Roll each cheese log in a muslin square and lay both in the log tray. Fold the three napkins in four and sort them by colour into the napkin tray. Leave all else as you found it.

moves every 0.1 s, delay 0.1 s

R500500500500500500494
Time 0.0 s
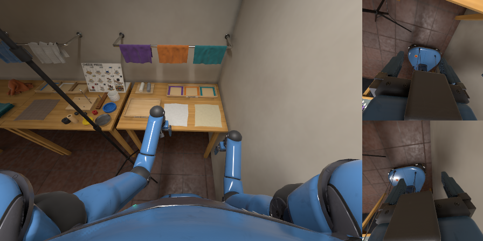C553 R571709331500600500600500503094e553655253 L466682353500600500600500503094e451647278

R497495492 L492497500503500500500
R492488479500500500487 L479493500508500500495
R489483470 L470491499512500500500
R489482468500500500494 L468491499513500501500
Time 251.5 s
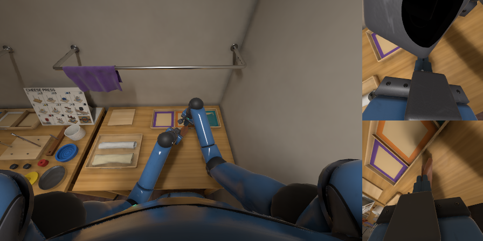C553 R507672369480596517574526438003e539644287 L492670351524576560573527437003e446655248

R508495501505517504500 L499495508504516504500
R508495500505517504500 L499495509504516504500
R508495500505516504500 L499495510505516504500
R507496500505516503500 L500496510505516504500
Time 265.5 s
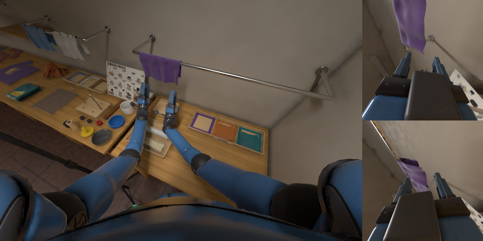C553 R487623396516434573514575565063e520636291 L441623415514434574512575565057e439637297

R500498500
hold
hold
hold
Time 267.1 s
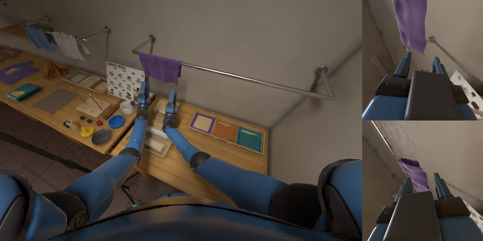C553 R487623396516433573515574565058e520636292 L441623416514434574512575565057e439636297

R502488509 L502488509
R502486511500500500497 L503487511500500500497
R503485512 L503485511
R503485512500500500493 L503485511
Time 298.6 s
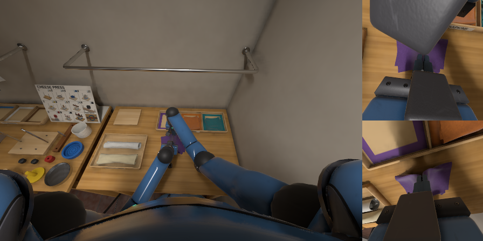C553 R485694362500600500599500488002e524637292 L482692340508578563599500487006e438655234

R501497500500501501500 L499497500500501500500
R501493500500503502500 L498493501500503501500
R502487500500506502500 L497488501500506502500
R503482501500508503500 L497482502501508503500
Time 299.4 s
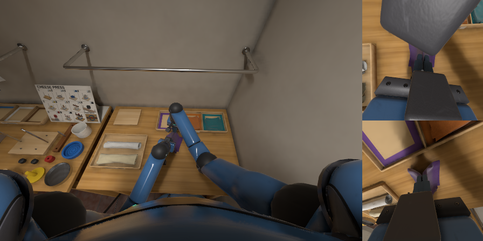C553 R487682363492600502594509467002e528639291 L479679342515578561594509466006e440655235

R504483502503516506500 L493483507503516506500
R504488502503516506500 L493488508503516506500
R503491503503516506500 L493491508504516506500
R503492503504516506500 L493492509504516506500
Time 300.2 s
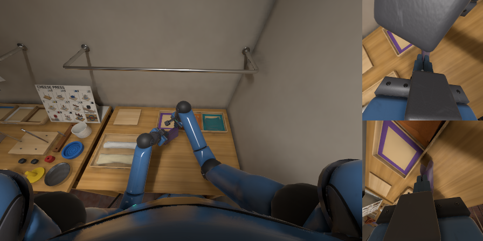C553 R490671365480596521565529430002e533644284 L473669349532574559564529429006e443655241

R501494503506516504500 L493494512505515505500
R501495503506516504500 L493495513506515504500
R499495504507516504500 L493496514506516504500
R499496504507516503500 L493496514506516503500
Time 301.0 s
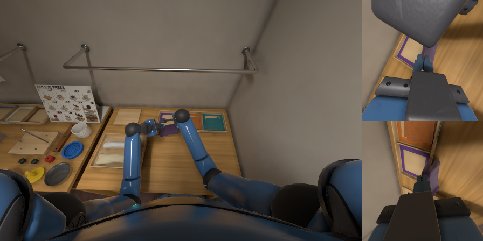C553 R489668368487587548522549416002e533648276 L467666361551568553521550416006e442654256

R498499504506513501500 L496499512506512501500
R499499502505510500500 L497499509504510501500
R499499501503506500500 L498500506503506501500
R500500500502504500500 L499500504502504500500
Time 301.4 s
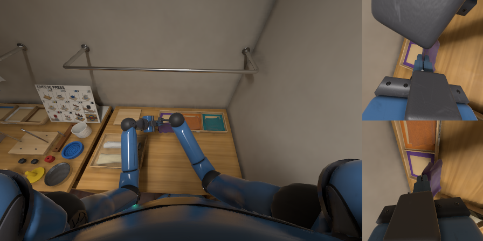C553 R489667369495582556507557418002e532648274 L465665366559565549506556418006e441653262

R500500500
hold
hold
hold
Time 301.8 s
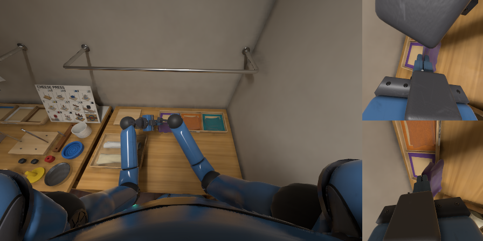C553 R488667370496582557505558418002e532648274 L465665367560564548504557418006e440653263

hold
hold
hold
hold
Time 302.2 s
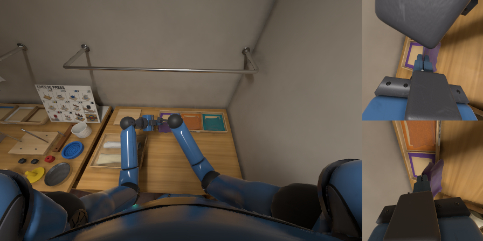C553 R488667370496582557505558418002e532648274 L465665367560564548504557418006e440653263

hold
hold
hold
hold
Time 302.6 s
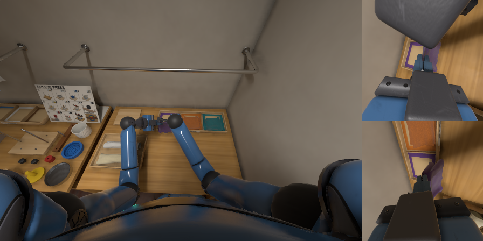C553 R488667370496582557505558418002e532648274 L465665367560564548504557418006e440653263

hold
hold
hold
hold
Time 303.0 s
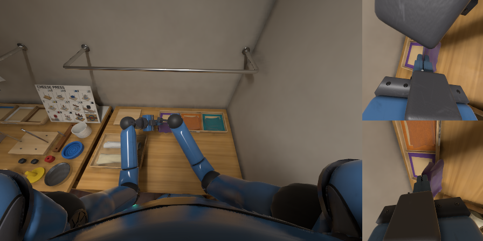C553 R488667370496582557505558418002e532648274 L465665367560564548504557418006e440653263

hold
hold
hold
hold
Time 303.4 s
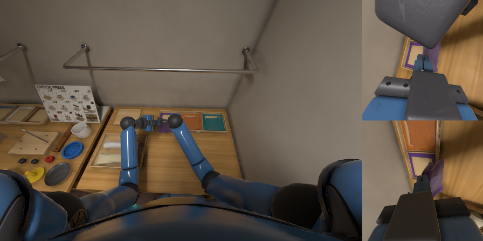C553 R488667370496582557505558418002e532648274 L465665367560564548504557418006e440653263

hold
hold
hold
hold
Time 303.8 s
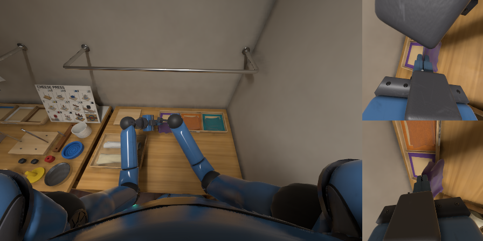C553 R488667370496582557505558418002e532648274 L465665367560564548504557418006e440653263

hold
hold
hold
hold
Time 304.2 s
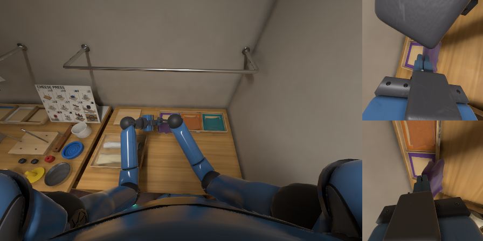C553 R488667370496582557505558418002e532648274 L465665367560564548504557418006e440653263

hold
hold
hold
hold
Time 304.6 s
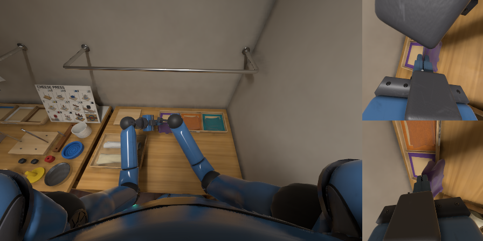C553 R488667370496582557505558418002e532648274 L465665367560564548504557418006e440653263

hold
hold
hold
hold
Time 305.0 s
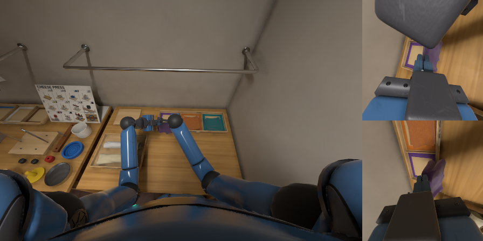C553 R488667370496582557505558418002e532648274 L465665367560564548504557418006e440653263

hold
hold
hold
hold
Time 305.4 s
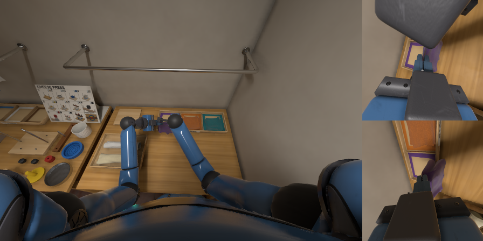C553 R488667370496582557505558418002e532648274 L465665367560564548504557418006e440653263

hold
hold
hold
hold
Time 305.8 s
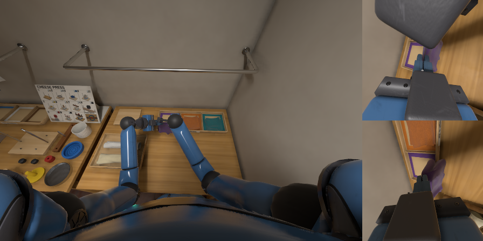C553 R488667370496582557505558418002e532648274 L465665367560564548504557418006e440653263

hold
hold
hold
hold
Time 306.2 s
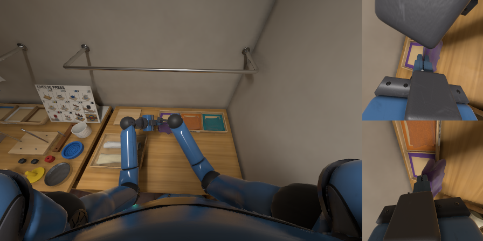C553 R488667370496582557505558418002e532648274 L465665367560564548504557418006e440653263

hold
hold
hold
hold
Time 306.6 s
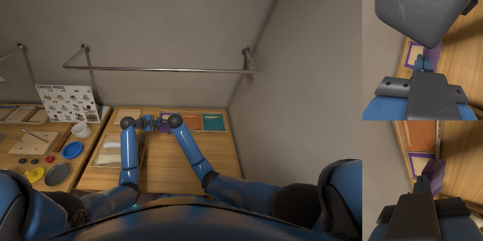C553 R488667370496582557505558418002e532648274 L465665367560564548504557418006e440653263

hold
hold
hold
hold
hold
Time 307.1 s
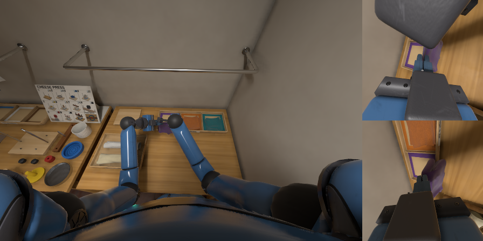C553 R488667370496582557505558418002e532648274 L465665367560564548504557418006e440653263

hold
hold
hold
hold
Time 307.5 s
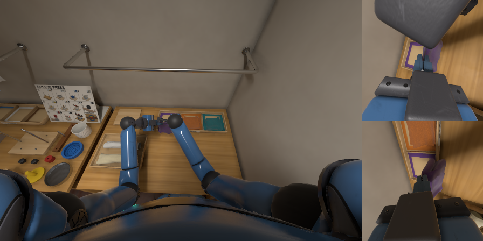C553 R488667370496582557505558418002e532648274 L465665367560564548504557418006e440653263

hold
hold
hold
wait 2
R500498500 L500499500499500499500
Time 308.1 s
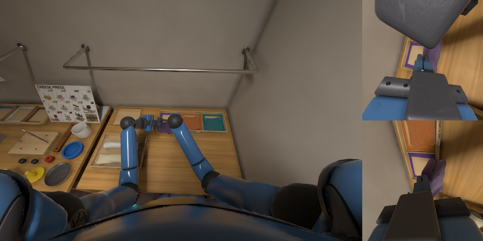C553 R488667370496582557505558418002e532648274 L465665367560564548504557418006e440653263

R500497500 L501499500497501498500
R499496500 L501499501494502496500
R498495500 L500499502492502495500
R498493500 L500498502491502494500
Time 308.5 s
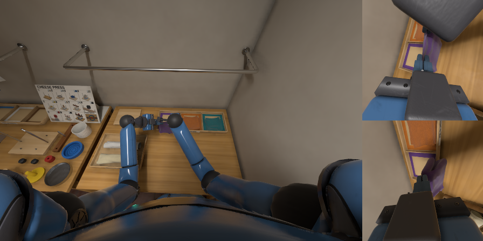C553 R488666370496582557505558418002e531648274 L466665368564564542505550414006e439651267

R498493500 L501498502490503493500
R499492500 L502498502490503493500
R499492500 L502498502490503493500
R499493500 L501498502490503494500
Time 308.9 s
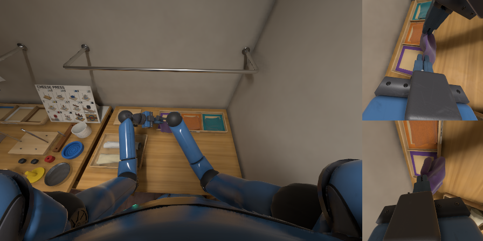C553 R487662370496582557505558418002e530647275 L466664369573562529506536407006e437649275

R499493500 L500498502490502494500
R499493500 L501498502490502494500
R498494499 L501497501491502494500
R499495499 L501498501494502495500
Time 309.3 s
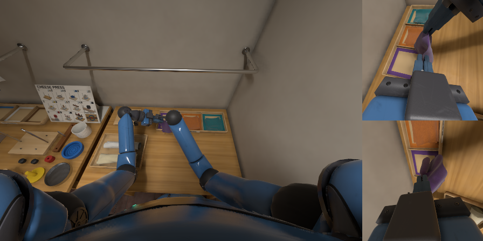C553 R487660370496582557505558418002e529647276 L467664369579559518506521403006e435646282

R500497500 L500499501496501497500
R500498500
R500499500
hold
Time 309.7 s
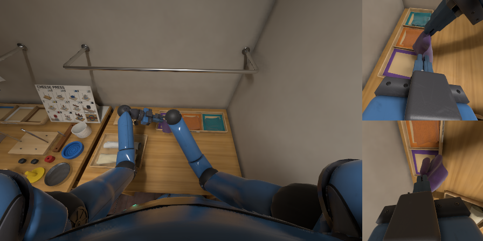C553 R487659370496582557505557418002e529647277 L467663370581557515505518402006e435645284

hold
hold
hold
hold
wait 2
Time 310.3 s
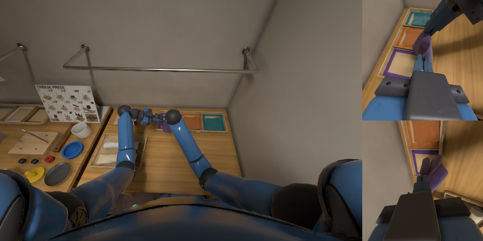C553 R487659370496582557505558418002e529647277 L467663370581557515506518402006e435645284

hold
hold
hold
hold
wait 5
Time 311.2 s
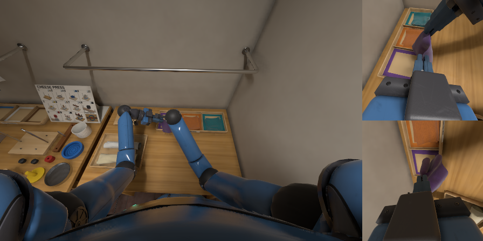C553 R487659370496582557505558418002e529647277 L467663370581557515506518402006e435645284

hold
hold
hold
hold
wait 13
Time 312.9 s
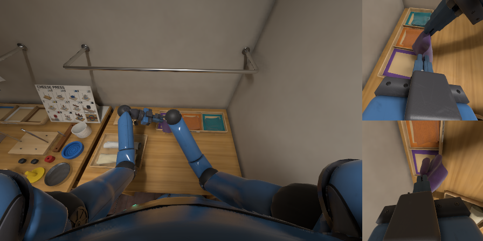C553 R487659370496582557505558418002e529647277 L467663370581557515506518402006e435645284

hold
L500500500500500500520
hold
hold
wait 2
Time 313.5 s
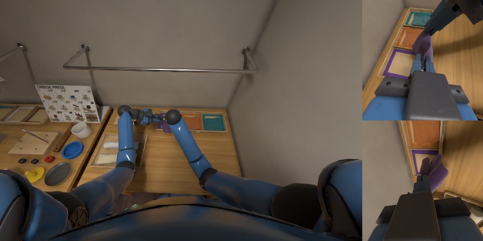C553 R487659370496582557505558418002e529647277 L466663370581557515506518402026e435645284

hold
hold
hold
hold
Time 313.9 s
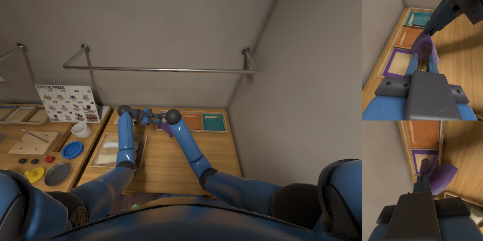C553 R487659370496582557505558418002e529647277 L466663370581557515506518402026e435645284

hold
hold
hold
hold
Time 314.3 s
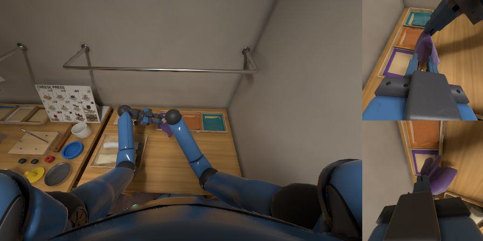C553 R487659370496582557505558418002e529647277 L466663370581557515506518402026e435645284

hold
hold
hold
hold
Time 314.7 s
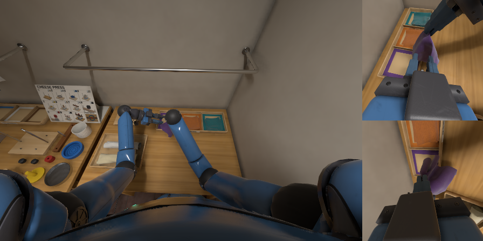C553 R487659370496582557505558418002e529647277 L466663370581557515506518402026e435645284

hold
hold
hold
hold
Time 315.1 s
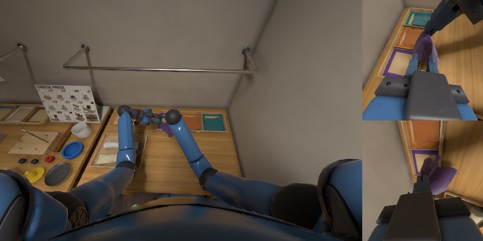C553 R487659370496582557505558418002e529647277 L466663370581557515506518402026e435645284

hold
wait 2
R500497500 L498498499500501499500
R500494499501500501500 L495496499500501498505
R501489498503500501500 L489494500500500496500
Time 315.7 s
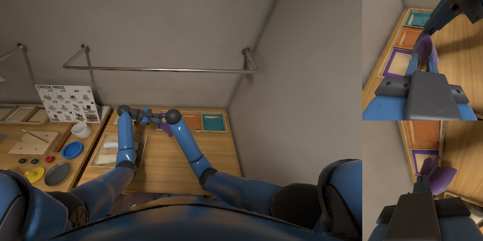C553 R487658370496581558505558419002e529647277 L465663370582556514505518402026e434644284

R502484497505500500500 L484492499500500495504
R502478496507500500500 L482492498500501493500
R502475495508499501500 L482494498500502492500
R502474493508499501500 L483496497500502491500
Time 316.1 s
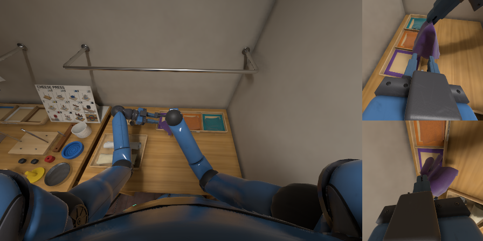C553 R488649368494575565505566425002e530648275 L458660369587548513506517402030e430643285

R503474492508500500500 L485497495500502491504
R504474492508500500500 L486497492500501492500
R504475491508499501500 L486498489500501492506
R504475490507499501500 L488499487499501492500
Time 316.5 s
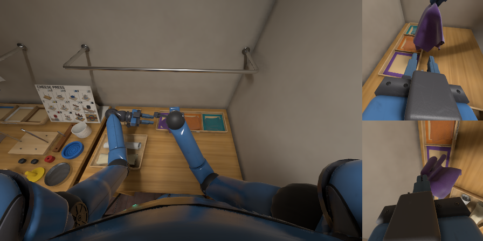C553 R489639365494568573505573432002e530648272 L452659366592537511506516402035e427643285

R504476489507500500500 L490498485499502492500
R505476489508500500500 L492499483500502492500
R505477488507500501500 L493500482500501493504
R505479488506500501500 L496500483500501493500
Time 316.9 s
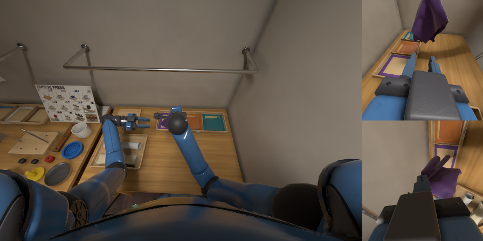C553 R491627359492559581505581442002e531650269 L448659359596525509506515401040e425645281

R504482489506500500500 L498500485500501494500
R503488493504499500500 L499501489500501496500
R502493496502499500500 L499500493500501498500
R501497498501500500500
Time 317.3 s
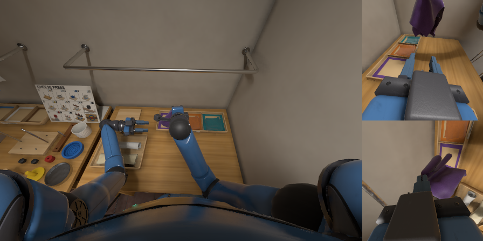C553 R492621356491554584505584447002e532650267 L447659354598518508505515401040e425646278

hold
hold
hold
hold
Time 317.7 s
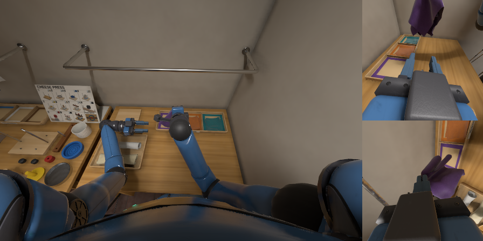C553 R492621356491553584505585447002e532650267 L447659354598518508505515401040e425646277

hold
R500499500
hold
hold
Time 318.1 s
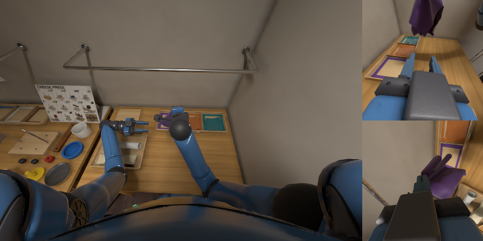C553 R492621356492553584505585447002e532650267 L447659354598518508505515401040e425646277

hold
hold
hold
hold
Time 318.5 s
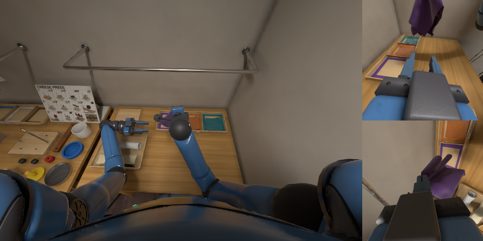C553 R492621356491553584505585447002e532650267 L447659354598518508505515401040e425646278

hold
hold
hold
hold
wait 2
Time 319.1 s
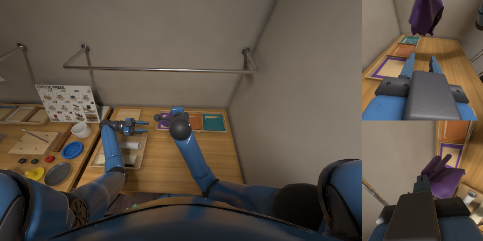C553 R492621356491553584505585447002e532650267 L447659354598518508505515401040e425646278

R500498500 L501498499500499498500
R500495500 L503497499500498497505
R500490499 L505494499499496495500
R500486499 L507491498499495493503
R500483498 L510489497499493490500
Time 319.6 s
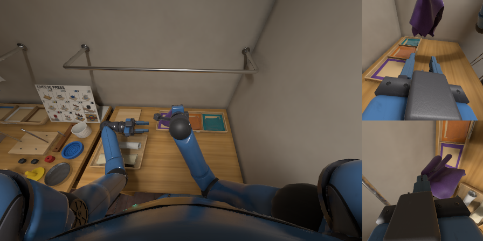C553 R492618355491553584505585447002e530649269 L448657353599513512510513401045e427648274

R501481498 L513487497499492488500
R501480498 L514487497499491487500
R501480499 L514487497498491487504
R500482499 L514488496498491487500
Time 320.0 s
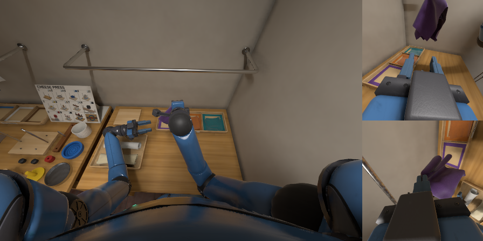C553 R493610355491553584505585447002e525646274 L454652352597496524524508403043e433652264

R500483499 L514489496499491487506
R500484499 L514490497501491487500
R500486498 L515490497503491488504
R500487498 L516491496505490488500
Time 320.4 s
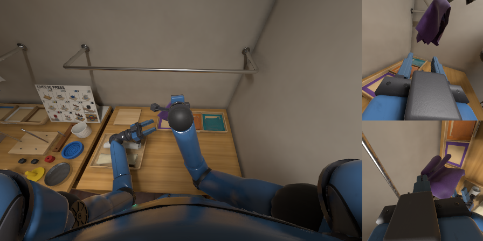C553 R493603355491553584505585447002e521644278 L460647351591480535536502407049e437654256

R500487498 L516492495507490489500
R500488498 L516492495507490489500
R499489499 L517492496506490489504
R500490499 L517493496506490490500
